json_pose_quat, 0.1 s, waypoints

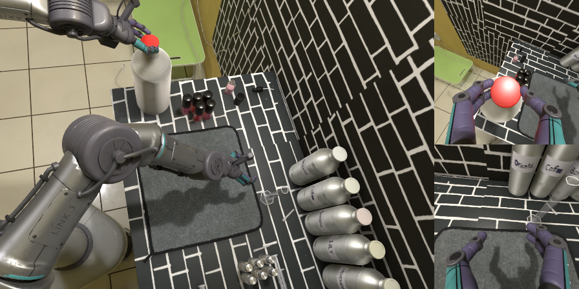R 452 -393 890, 53 -53 -67, -62 -78 12, 49, tips 0 -31 96, 8 30 97, -8 30 97. L 506 -68 1058, 61 -38 -70, -45 -89 9, 30, tips 0 21 96, 8 -21 97, -8 -20 96. Camera 192 -315 1545, 38 3 -92, 51 -84 19
{"right": {"position": [0.452, -0.393, 0.890], "rotation": [0.187, 0.869, -0.278, 0.364], "gripper": 0.049, "thumb": [0.000, -0.031, 0.096], "index": [0.008, 0.030, 0.097], "middle": [-0.008, 0.030, 0.097]}, "left": {"position": [0.506, -0.068, 1.058], "rotation": [0.131, 0.900, -0.197, 0.366], "gripper": 0.030, "thumb": [0.000, 0.021, 0.096], "index": [0.008, -0.021, 0.097], "middle": [-0.008, -0.020, 0.096]}}

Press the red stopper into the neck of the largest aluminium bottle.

{"right": {"position": [0.453, -0.393, 0.890], "rotation": [0.183, 0.870, -0.275, 0.365], "gripper": 0.050}, "left": {"position": [0.506, -0.068, 1.050], "rotation": [0.135, 0.901, -0.196, 0.362], "gripper": 0.016, "thumb": [0.000, 0.010, 0.093], "index": [0.008, -0.012, 0.095], "middle": [-0.008, -0.013, 0.095]}}
